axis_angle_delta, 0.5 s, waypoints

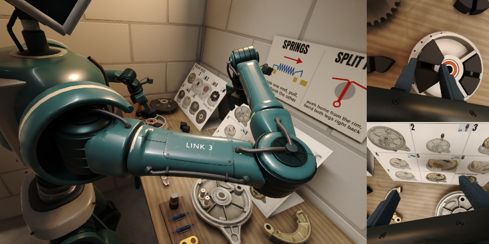R 536 -229 1154, 42 0 -91, 0 -100 0, 102. L 423 256 968, 41 -11 -91, -27 -96 0, 38. Base. Camera 11 -512 1454, 55 64 -54, 78 -62 7

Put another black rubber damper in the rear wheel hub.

right position: -0.1 0.0 0.0
left position: 0.0 0.2 -0.3; rotation: -0.92 0.31 0.25 5.9; gripper: 2.4
base: 0.0 0.0 -0.1
